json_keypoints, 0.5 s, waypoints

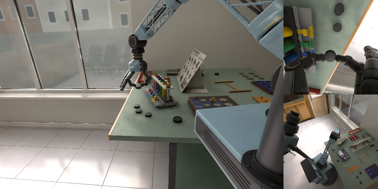R 735 362 107, 0 5 -100, -9 100 5, 28, tips 0 -28 158, 30 107 170, 0 23 160, -30 105 171. Base. Camera -233 431 441, 92 -8 -38, -11 -99 -5
{"arm": {"points": [735.1, 356.1, 226.7, 737.3, 337.9, 105.7, 733.3, 385.2, 107.8], "thumb": [0.0, -27.7, 158.1], "index": [30.3, 107.2, 170.0], "middle": [0.0, 23.1, 160.1], "ring": [-30.3, 105.3, 171.0]}, "base": [0.0, 0.0, 0.000]}

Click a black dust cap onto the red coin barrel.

{"arm": {"points": [791.1, 273.9, 300.0, 792.1, 263.0, 179.3, 789.4, 295.5, 180.8], "thumb": [0.0, -20.9, 155.0], "index": [30.3, 94.6, 175.9], "middle": [0.0, 12.2, 156.0], "ring": [-30.3, 95.0, 176.5]}}
